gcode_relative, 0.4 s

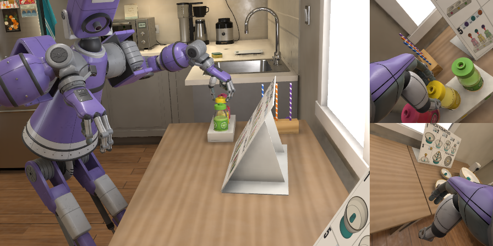R 405 -288 227, -1 0 -100, 97 -24 -1, 67, tips 15 6 125, 24 88 126, 7 88 125, -10 40 66. L 277 504 150, -6 5 -100, -94 -33 4, 38, tips 14 -19 124, 24 -72 125, 6 -72 126, -11 -43 56. Base. Camera 1164 -933 548, -58 77 -28, 81 59 -6

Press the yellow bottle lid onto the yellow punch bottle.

T1 G91 G1 X0.0 Y0.0 Z0.0 A0.0 B0.0 C0.0 S66.9
T2 G91 G1 X0.0 Y-0.7 Z-1.7 A0.9 B-2.4 C0.0 S22.8
T2 M100 (thumb) 1.1 -0.1 -1.1
